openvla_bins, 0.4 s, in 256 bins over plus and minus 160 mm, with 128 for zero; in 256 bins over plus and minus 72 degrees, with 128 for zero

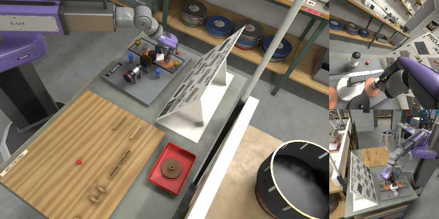R 13 -254 1079, -6 56 83, 98 -12 15, 1, tips 15 40 121, 23 57 122, 6 54 123, -8 30 72, -17 32 64. Base. Camera 842, 6 -56 -83

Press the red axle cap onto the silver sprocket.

130 125 124 128 128 128 10 127 124 129 128 129 128 128 131 129 128 128 129 128 128 127 128 128 128
